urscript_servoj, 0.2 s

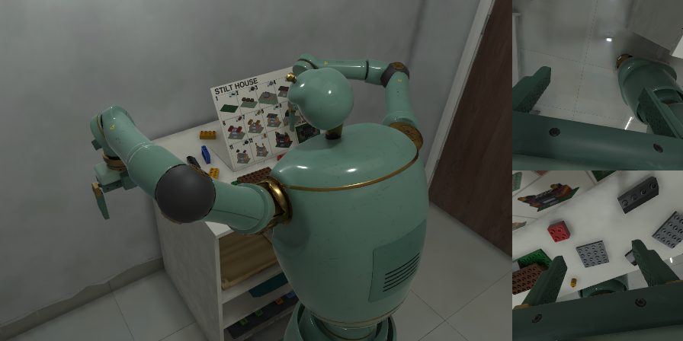R joints 126 48 -100 103 -107 114 31, 522 -231 133, -15 5 -99, -27 -96 -1, 82. L joints 50 141 -27 120 164 -98 30, 328 467 254, 0 0 -100, 0 -100 0, 110. Torso joints 144. Base. Camera -439 650 926, 65 -46 -61, -56 -83 2
servoj([2.2054, 0.8457, -1.7511, 1.7901, -1.8653, 1.9813, 0.5468]) # right
rq_move(65) # right
servoj([0.8723, 2.4615, -0.4656, 2.0881, 2.8630, -1.7157, 0.5322]) # left
rq_move(0) # left
set_torso([0.144])
set_base([0.000, 0.000, 0.0000])

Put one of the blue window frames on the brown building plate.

servoj([2.2170, 0.9240, -1.7457, 1.7429, -1.8728, 2.0225, 0.6914]) # right
servoj([0.8712, 2.4613, -0.4652, 2.0882, 2.8620, -1.7152, 0.5326]) # left
set_base([0.000, 0.000, -0.0001])
